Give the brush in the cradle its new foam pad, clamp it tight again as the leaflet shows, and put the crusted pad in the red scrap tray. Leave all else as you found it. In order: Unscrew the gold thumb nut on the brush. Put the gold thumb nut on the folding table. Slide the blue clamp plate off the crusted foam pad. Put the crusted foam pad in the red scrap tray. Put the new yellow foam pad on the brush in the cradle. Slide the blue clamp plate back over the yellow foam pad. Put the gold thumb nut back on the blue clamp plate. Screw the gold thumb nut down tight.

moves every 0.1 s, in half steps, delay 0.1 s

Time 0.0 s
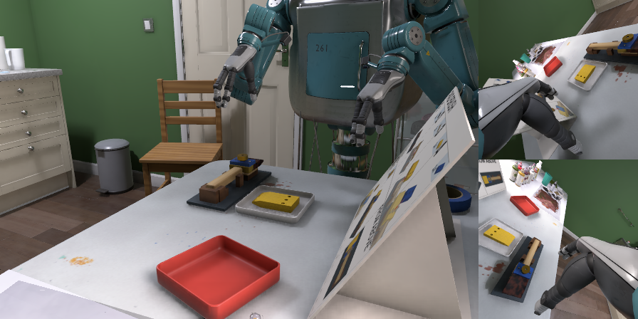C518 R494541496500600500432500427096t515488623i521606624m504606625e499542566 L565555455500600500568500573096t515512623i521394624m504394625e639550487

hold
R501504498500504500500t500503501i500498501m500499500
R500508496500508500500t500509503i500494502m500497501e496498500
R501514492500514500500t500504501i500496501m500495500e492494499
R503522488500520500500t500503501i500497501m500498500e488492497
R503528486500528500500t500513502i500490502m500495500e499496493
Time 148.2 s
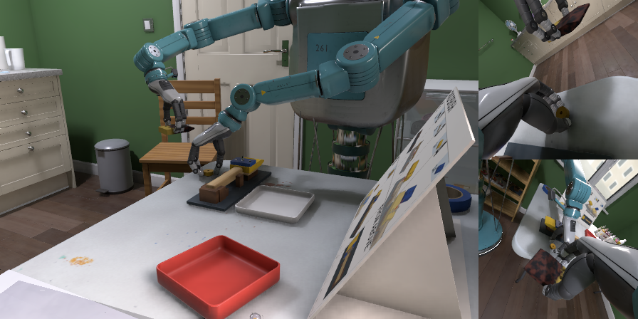C518 R446565527500600500560500420051t515512624i521578626m504578625e460499605 L472589497500600500600500504023t516473625i521434626m504434625e565521482

Lt501482494i499512496m500505498
Lt501481494i499514496m500507498
Lt502483495
Li500514496
L500496500
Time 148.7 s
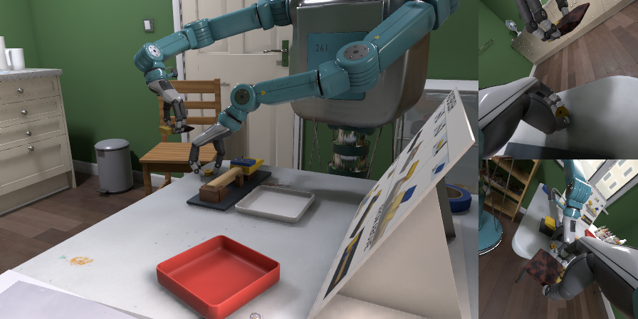C518 R446565527500600500560500420051t515512624i521578626m504578625e460499605 L472589497500600500600500504019t515470624i521435625m504436625e565521482

L500490500
L500480500
L500472500500498500500
L501464498500494500500e501484481
L500458500500488500500e496476477
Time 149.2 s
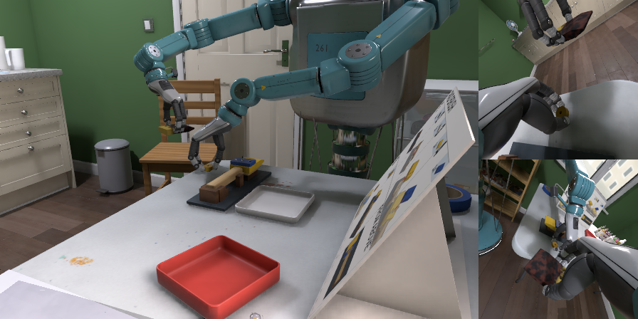C518 R445565527500600500560500420051t515512624i521578626m504578625e460499605 L472585497500600500600500505019t515470624i522435625m504436625e565520480

L505456498500480500500e499476476
L513458495500472500500e505486478
L519460490500468500500t504484495e508492480
L524464488500466500500
L525470486500466500500
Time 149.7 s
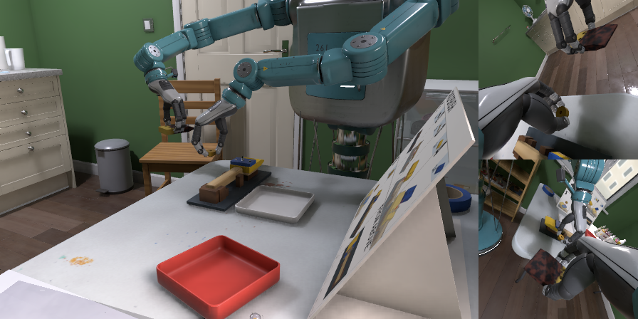C518 R446565527500600500560500420051t515512624i521578626m504578625e460499605 L475574495500600500596500527019t515470624i522435625m504436625e566516474

L524478488501466498500e502488486
L523486490501466498500e497484490
L522490489500466500500e498490495
L522492488498468499500
L522494488498468499500
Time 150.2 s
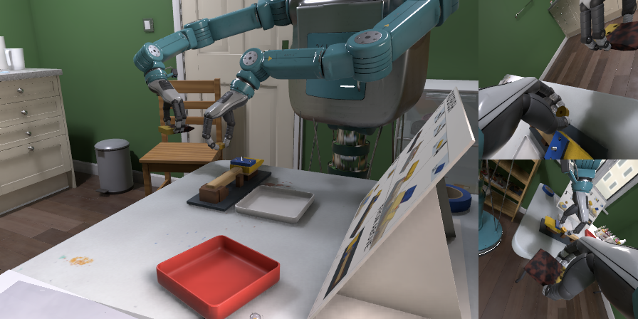C518 R445565527500600500560500420051t515512624i521578626m504578625e460499605 L481569492499600500583500555019t516470624i522435625m504437624e567514471

L522494488501466498500
L524494488501466498500
L524494488500466500500
L524496488500466500500
L522496489500466500500e496500505
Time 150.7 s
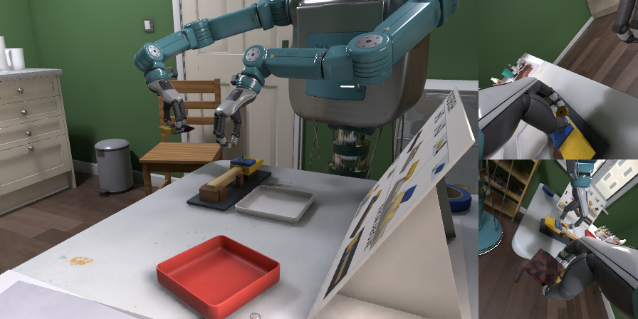C518 R446565527500600500560500420051t514512624i521578626m504578625e460499605 L488567489499600500563500578019t516470624i522435625m504437624e568516472

L521498491499468497500e490488503
L517498490498468499500e487486505
L515498491500466500500e488490508
L512500492500466500500e485488509
L510500491501466498500e484488513
